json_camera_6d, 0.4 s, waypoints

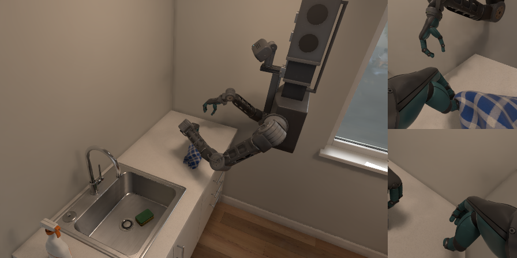R 110 -125 1923, -23 77 60, -89 -41 20, 40, tips 15 19 124, 21 74 125, 4 75 125, -12 75 122. L 13 47 1831, 4 67 74, -41 68 -60, 3, tips 21 -32 126, 19 -51 126, 5 -49 124, -13 -47 121. Base. Camera 2060, 6 -83 -55
{"right": {"position": [0.110, -0.125, 1.923], "rotation": [-0.398, 0.486, -0.778, -0.889, -0.413, 0.196], "gripper": 0.040, "thumb": [0.015, 0.019, 0.124], "index": [0.021, 0.074, 0.125], "middle": [0.004, 0.075, 0.125], "ring": [-0.012, 0.075, 0.122]}, "left": {"position": [0.013, 0.047, 1.831], "rotation": [0.913, 0.275, -0.302, -0.407, 0.684, -0.605], "gripper": 0.003, "thumb": [0.021, -0.032, 0.126], "index": [0.019, -0.051, 0.126], "middle": [0.005, -0.049, 0.124], "ring": [-0.013, -0.047, 0.121]}, "base": [0.000, 0.000, 0.000]}

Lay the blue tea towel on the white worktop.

{"right": {"position": [0.110, -0.125, 1.923], "rotation": [-0.397, 0.485, -0.779, -0.889, -0.413, 0.196], "gripper": 0.041, "thumb": [0.015, 0.018, 0.124], "index": [0.021, 0.074, 0.126], "middle": [0.004, 0.075, 0.125], "ring": [-0.012, 0.076, 0.122]}, "left": {"position": [0.028, 0.063, 1.892], "rotation": [0.914, 0.274, -0.300, -0.403, 0.700, -0.590], "gripper": 0.000, "thumb": [0.018, -0.062, 0.115], "index": [0.020, -0.035, 0.120], "middle": [0.005, -0.045, 0.122], "ring": [-0.013, -0.047, 0.121]}, "base": [0.001, 0.000, 0.000]}
